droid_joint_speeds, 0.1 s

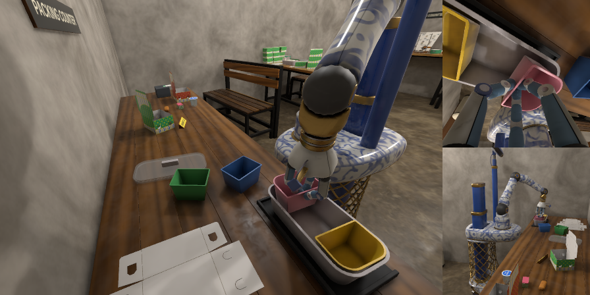R joints -74 30 -41 101 19 67 119, 364 279 87, -12 -13 -98, -3 -99 13, 0, tips 0 -10 146, 6 4 145, -5 4 146. Torso joints 441. Base. Camera 663 534 422, -31 -81 -50, -92 39 -6

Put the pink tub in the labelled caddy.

[0.01, 0.04, 0.04, 0.08, 0.04, -0.12, -0.02, 1.00, 0.000, 0.000, 0.000, 0.000, 0.000, 0.000, 0.000, 0.000, 0.000, 0.000, 0.000, 0.000, 0.00]
